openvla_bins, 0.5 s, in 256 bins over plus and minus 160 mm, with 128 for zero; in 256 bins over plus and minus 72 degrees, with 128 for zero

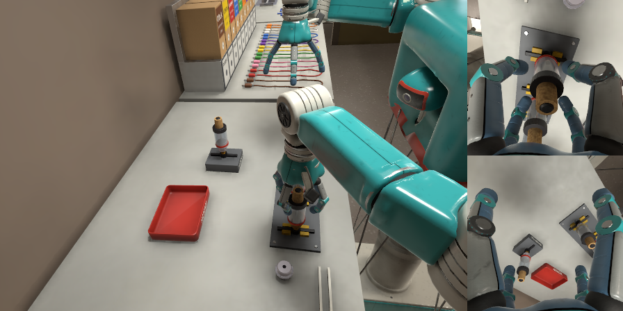R 159 -230 748, 10 77 63, -16 63 -76, 126, tips 0 -73 123, 72 0 123, 0 72 123, -72 0 123. L 134 91 580, 10 77 63, -70 51 -51, 56, tips 0 35 123, 34 0 123, 0 -35 123, -34 0 123. Base. Camera 564, -10 -77 -63

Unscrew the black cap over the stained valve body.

128 128 128 128 128 128 255 128 128 128 128 128 128 128 128 128 128 128 128 128 128 127 137 202 189 113 128 128 128 128 128 128 128 128 128 128 128 128 128 128 128
